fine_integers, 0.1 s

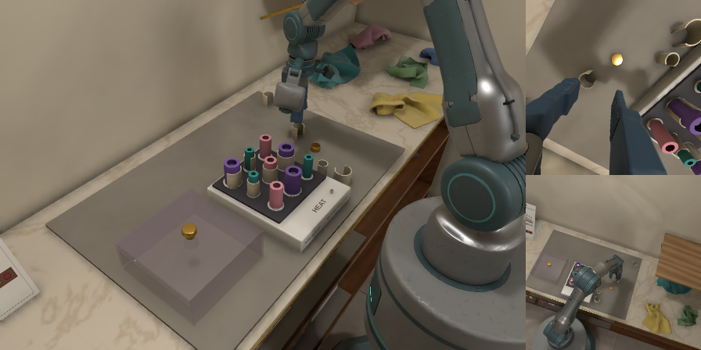R 443 -345 114, 0 1 -100, -7 100 1, 53. Camera 239 601 727, 23 -73 -65, -95 -31 1
44281,-34511,11429,1162,-31389,-199,5266

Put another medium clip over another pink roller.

44930,-37902,8865,66,-31369,81,5265
